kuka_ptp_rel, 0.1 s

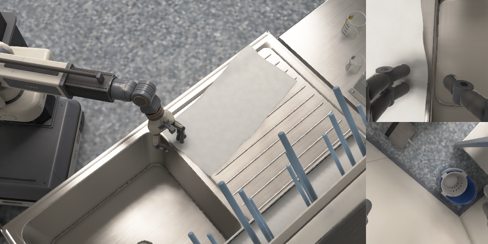R joints -18 109 225 0 -109 -72, 629 23 1023, 0 0 -100, 0 100 0, 126, tips 0 -75 146, 12 74 147, -12 74 147. L joints 80 98 125 14 -72 53, 213 796 916, 30 38 -88, 72 -70 -6, 38, tips 0 28 146, 12 -27 147, -12 -28 147. Torso joints 548. Camera 808 888 2418, -41 -4 -91, -9 100 0

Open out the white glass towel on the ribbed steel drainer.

L: PTP_REL {A1 0.16, A2 -0.15, A3 -0.6, A4 0.33, A5 0.36, A6 0.28}
L: GRIP(27.3)
L: SET_thumb({thumb_x 0.0, thumb_y -1.0, thumb_z 0.0})
L: SET_index({index_x 0.0, index_y 1.0, index_z 0.0})
L: SET_middle({middle_x 0.0, middle_y 1.2, middle_z 0.0})
